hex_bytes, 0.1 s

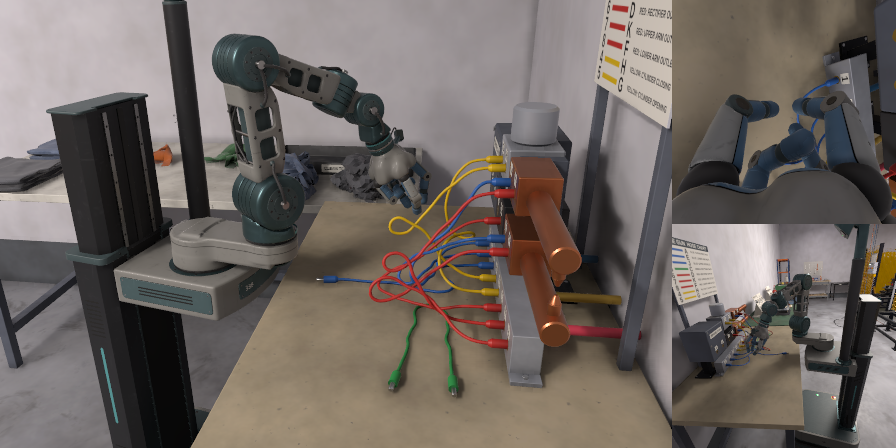R 164 472 1261, 43 89 15, 34 -1 -94, 26, tips 0 -22 158, 29 0 157, 0 22 157, 23 0 98. Base. Camera 601, -1 38 93, 100 2 0

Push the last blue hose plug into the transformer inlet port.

7647B37A48B973A62ED6A800800800800800800800800800800800800800800800
